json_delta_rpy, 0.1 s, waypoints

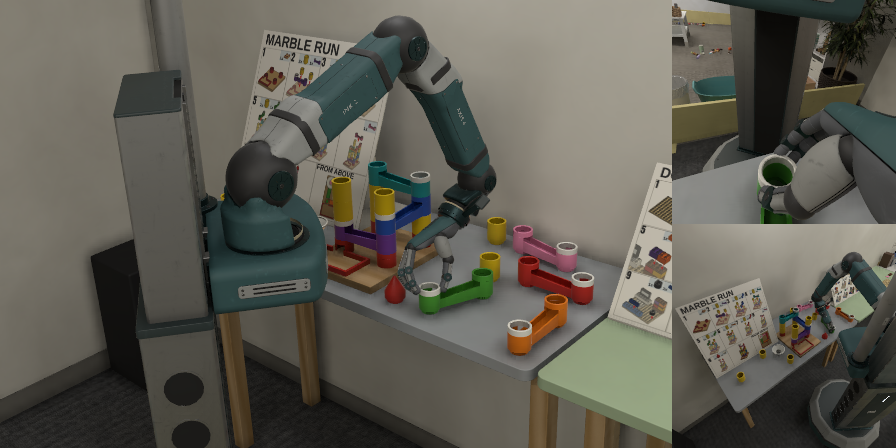R 366 132 53, -6 -54 -84, -99 12 0, 35, tips 15 23 124, 21 72 125, 4 73 124. Base. Camera -5 -1346 855, 12 91 -40, 99 -16 -6

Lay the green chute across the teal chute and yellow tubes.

{"arm": {"position": {"x": 5.0, "y": 7.0, "z": 28.1}, "rotation": {"roll": -2.2, "pitch": -4.8, "yaw": -3.1}, "grip": 0.21, "thumb": {"thumb_x": 1.6, "thumb_y": 19.0, "thumb_z": -5.0}, "index": {"index_x": -0.7, "index_y": -13.0, "index_z": -2.0}, "middle": {"middle_x": 0.1, "middle_y": -6.0, "middle_z": -1.1}}, "base": {"forward": 0.6, "left": 0.0, "turn_left": 0.0}}
